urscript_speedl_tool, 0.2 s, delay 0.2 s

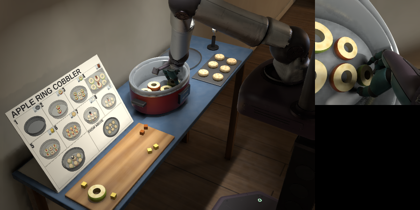R 56 836 1305, 25 96 13, -47 1 88, 45, tips 15 6 125, 15 88 125, 6 44 74, -10 41 64, -21 39 58. Base. Camera 890, -1 59 81, 100 2 0

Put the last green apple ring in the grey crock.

speedl(in_tool([-0.017, -0.001, -0.074, 0.00, 0.00, 0.00]), a=5)
rq_move(136)
set_thumb([0.000, 0.000, 0.000])
set_index([0.000, 0.000, 0.000])
set_middle([0.000, 0.000, 0.000])
set_ring([0.000, 0.000, 0.000])
set_little([0.000, 0.000, 0.000])
set_base([0.000, 0.000, 0.00])
